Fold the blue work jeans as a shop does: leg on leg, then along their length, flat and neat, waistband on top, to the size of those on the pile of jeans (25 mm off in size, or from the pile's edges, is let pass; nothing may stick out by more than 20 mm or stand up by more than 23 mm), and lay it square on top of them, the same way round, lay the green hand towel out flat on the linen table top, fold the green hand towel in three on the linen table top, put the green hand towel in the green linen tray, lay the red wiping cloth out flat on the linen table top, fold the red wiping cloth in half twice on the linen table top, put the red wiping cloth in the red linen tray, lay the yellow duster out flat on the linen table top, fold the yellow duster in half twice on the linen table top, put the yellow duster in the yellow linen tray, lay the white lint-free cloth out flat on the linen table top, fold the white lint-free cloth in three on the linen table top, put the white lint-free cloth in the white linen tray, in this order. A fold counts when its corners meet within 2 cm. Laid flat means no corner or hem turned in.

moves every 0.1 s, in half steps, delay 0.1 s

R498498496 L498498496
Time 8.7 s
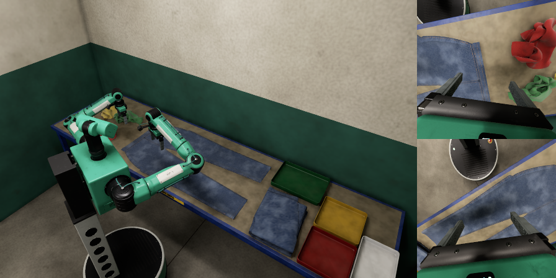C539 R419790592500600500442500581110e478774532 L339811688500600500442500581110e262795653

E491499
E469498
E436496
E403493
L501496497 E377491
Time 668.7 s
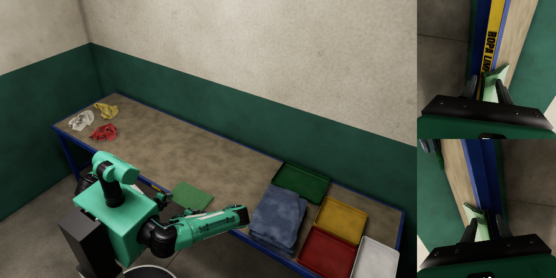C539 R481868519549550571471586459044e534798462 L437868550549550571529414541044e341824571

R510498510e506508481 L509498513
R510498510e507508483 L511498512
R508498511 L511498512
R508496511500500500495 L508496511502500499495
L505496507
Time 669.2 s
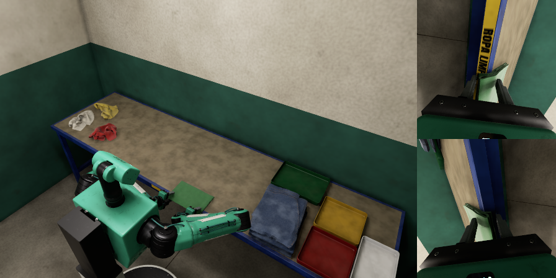C539 R483868523549551571471586459043e536800459 L440867554549550571529414541044e341823572

R500496500502500499496 L500496500500500500496
R498496497 L498496497
R498496497500500500495 L498496497500500500495
R498494497 L498496497
R498494497500500500490 L498496497500500500490
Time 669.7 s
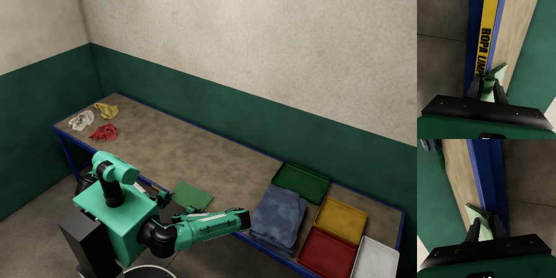C539 R484867523549550571471586459030e536799459 L440867554549550571529413541030e341822572

R497498495 L498498497
R497502495500500500490 L497502495500500500490
R497504495500500500490 L495504493
R498504494500500500494 L495506493
R498504494500500500494
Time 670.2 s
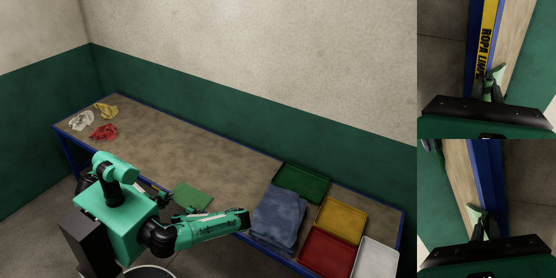C539 R483867523549550571471587459009e536800459 L439867554550549571528413541018e341823572

hold
R500498500500500500500 L499498498500500500500
R500498500
R499500498500500500514
R500502497500500500503
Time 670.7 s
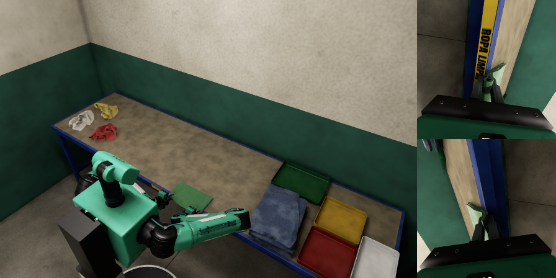C539 R483866522549549572471587460020e536800458 L439866554550549572528413540018e341823571

hold
L499502498
hold
hold
R499500498498500501493 L499500498
R499500498498500501493 L499498498498500501515
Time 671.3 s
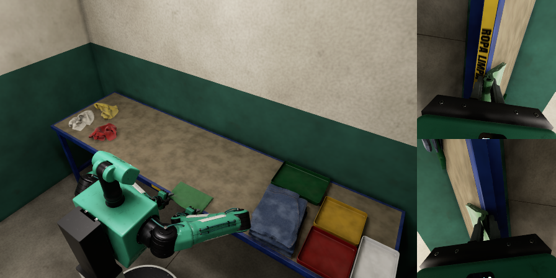C539 R483867522549549572472587460009e536800458 L439866554550548572528413540018e341823571

R499502498497500500495 L499498498497500502505
R499502498497500500495 L499498498497500502507
R499502498 L500496497
R498504497 L499496496500500500510
L497496495
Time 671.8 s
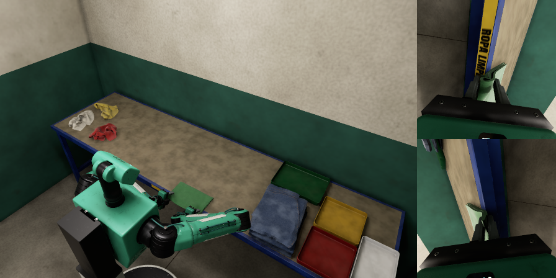C539 R483867522549550571472587459008e536800458 L439866553549550571529414541036e341823572

L494500492500500500503
L493502490
L494500492
L497500495
hold
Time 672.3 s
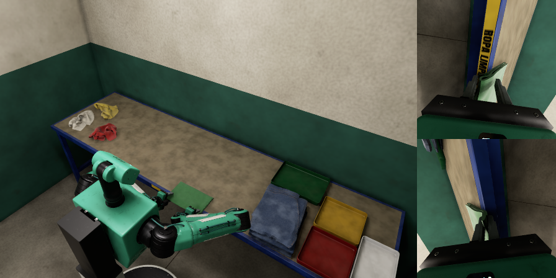C539 R483867522549550571472587459008e536800459 L438866552549550571529414541039e341824571

hold
hold
L499500498507500495505
L498502497513500491500
L498504497515500490500
L500504497515500490500
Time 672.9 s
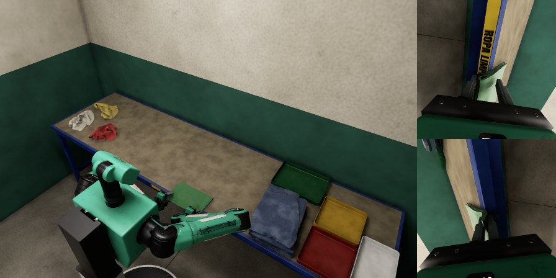C539 R483867522549550571472587459008e536800459 L438867552551545573526411537044e340825570

L503502500516500491500
L503498505516500488500
L506496508516500488500e509502499
L505498507515500490497
L502494503508500494507
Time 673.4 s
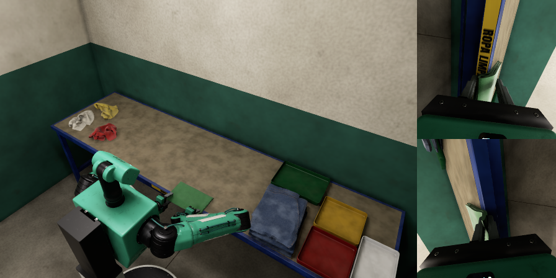C539 R483867522549550571472587459008e536800459 L439867553554529579517404524044e341828568

L498494497503500498504
L497492495
L495492493500500500490
L495490493
L497492495
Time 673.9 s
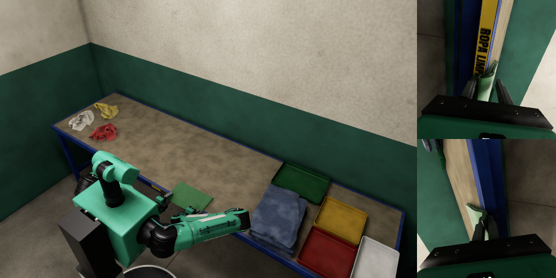C539 R483867522549550571472587459008e536800459 L438866552555525580514403520035e342828568

L497492495500500500497
L497492495500500500496
L499494498
L502498503500500500497
L503502505
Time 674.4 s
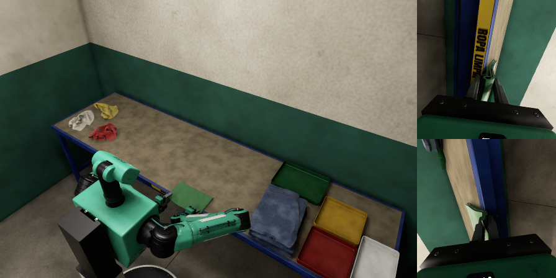C539 R483867522549550571472587459008e536800459 L438864552555525580514403520030e341828568

L503502505
hold
hold
hold
L495498493502500499504
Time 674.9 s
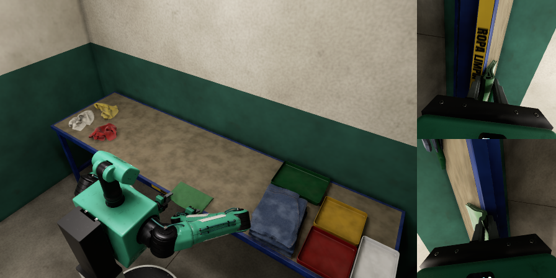C539 R483867522549550571472587459008e536800459 L439865553555525580514403521027e341827568

L492496489505500497508
L491496487507500495500
L492496489505500497504
L494496487505500497500
L494498487505500497507
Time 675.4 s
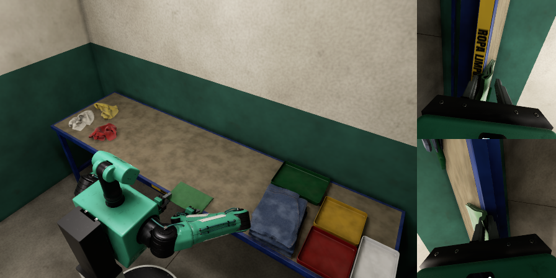C539 R483867522549550571472587459008e536800459 L437864550556520580511402517039e341829567

L494504492
L497512495502500499507e504502499
L498516497
L499516498501500502506
L499516498
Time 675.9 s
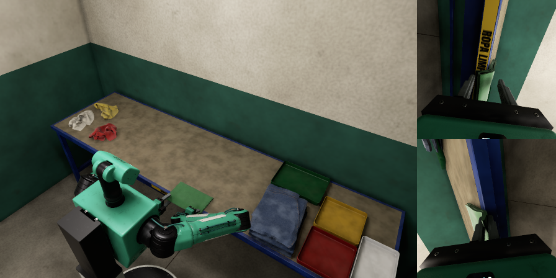C539 R483867522549550571472587459008e536800459 L436867549556518581510402515060e342830566

L500514497500500500500
L504508502
L507502510
L510498515
L510498515
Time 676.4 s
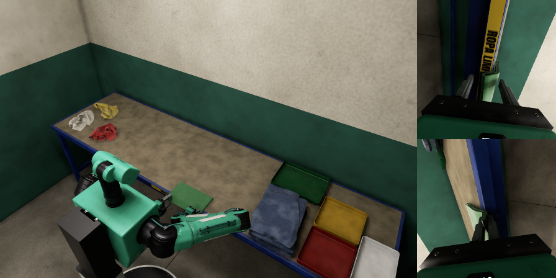C539 R483867522549550571472587459008e536800459 L437870550556518581510402515059e342831566

L509498513
L509498513
L506498508
hold
hold
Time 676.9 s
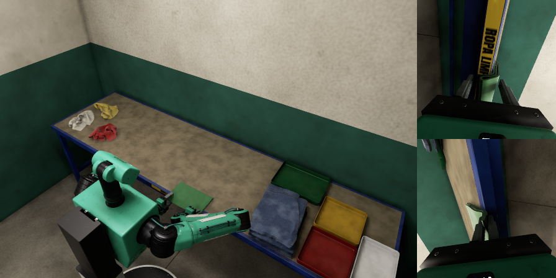C539 R483867522549550571472587459008e536800459 L439870554556518581510402515059e342830567

L498498497510500493503e509502499
L497498495520500486496e513510494
L495498493524500483500e512516489
L495498493524500483500
L495498493524500483500e500526480
